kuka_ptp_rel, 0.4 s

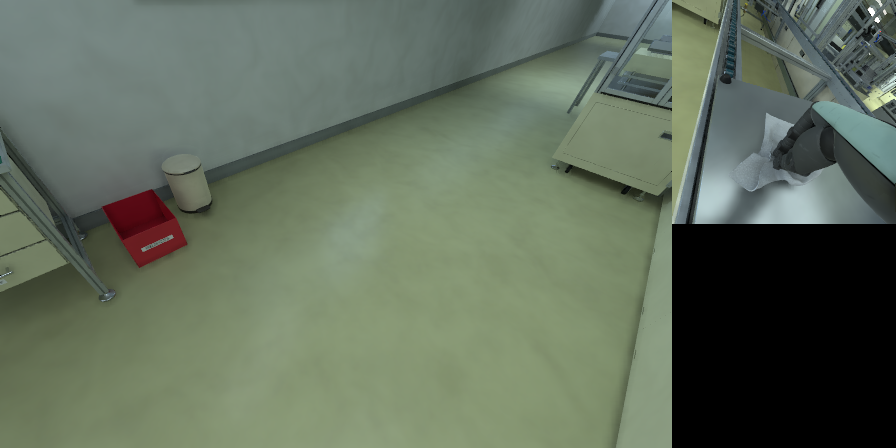R joints 50 31 60 -51 -52 5, 505 -338 887, 3 4 -100, 100 -3 3, 0, tips 14 37 126, 21 49 125, 5 50 126, -11 47 122, -28 48 109. Torso joints 380. Base. Camera -742 -146 1430, 20 71 -68, 98 -21 6

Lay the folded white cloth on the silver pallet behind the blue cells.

PTP_REL {A1 2.51, A2 1.68, A3 4.90, A4 -11.86, A5 -0.18, A6 26.32}
GRIP(0.4)
